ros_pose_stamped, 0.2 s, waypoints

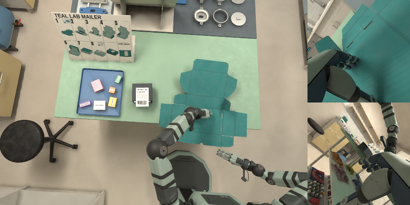R 297 -126 815, 23 54 -81, 31 75 59, 81, tips 12 -10 103, 18 89 104, 3 90 105, -10 90 102. L 532 29 873, 2 -3 -100, -16 99 -4, 81, tips 12 11 103, 18 -89 104, 3 -88 105, -10 -90 102. Base. Camera 404 333 1964, 18 0 -98, 6 -100 1
right_pose: {position: {x: 0.2970, y: -0.1255, z: 0.8152}, orientation: {x: 0.187, y: 0.932, z: 0.303, w: 0.062}}
right_gripper: {position: 0.0806}
right_thumb: {thumb_x: 0.0125, thumb_y: -0.0105, thumb_z: 0.1032}
right_index: {index_x: 0.0178, index_y: 0.0892, index_z: 0.1042}
right_middle: {middle_x: 0.0032, middle_y: 0.0897, middle_z: 0.1050}
right_ring: {ring_x: -0.0104, ring_y: 0.0902, ring_z: 0.1020}
left_pose: {position: {x: 0.5318, y: 0.0287, z: 0.8725}, orientation: {x: -0.078, y: 0.997, z: -0.018, w: 0.009}}
left_gripper: {position: 0.0806}
left_thumb: {thumb_x: 0.0119, thumb_y: 0.0112, thumb_z: 0.1028}
left_index: {index_x: 0.0177, index_y: -0.0890, index_z: 0.1043}
left_middle: {middle_x: 0.0033, middle_y: -0.0885, middle_z: 0.1050}
left_ring: {ring_x: -0.0101, ring_y: -0.0902, ring_z: 0.1021}
base: {forward: 0.0000, left: 0.0000, turn_left: 0.000}

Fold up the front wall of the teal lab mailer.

right_pose: {position: {x: 0.3077, y: -0.0736, z: 0.8077}, orientation: {x: 0.186, y: 0.916, z: 0.348, w: 0.069}}
right_thumb: {thumb_x: 0.0123, thumb_y: -0.0107, thumb_z: 0.1033}
right_index: {index_x: 0.0174, index_y: 0.0894, index_z: 0.1042}
right_middle: {middle_x: 0.0034, middle_y: 0.0896, middle_z: 0.1058}
right_ring: {ring_x: -0.0106, ring_y: 0.0899, ring_z: 0.1022}
left_pose: {position: {x: 0.5311, y: 0.0304, z: 0.8631}, orientation: {x: -0.081, y: 0.997, z: -0.014, w: 0.003}}
left_thumb: {thumb_x: 0.0149, thumb_y: 0.0082, thumb_z: 0.1038}
left_index: {index_x: 0.0178, index_y: -0.0890, index_z: 0.1043}
left_middle: {middle_x: 0.0025, middle_y: -0.0925, middle_z: 0.1060}
left_ring: {ring_x: -0.0106, ring_y: -0.0901, ring_z: 0.1021}
base: {forward: -0.0001, left: 0.0000, turn_left: 0.000}
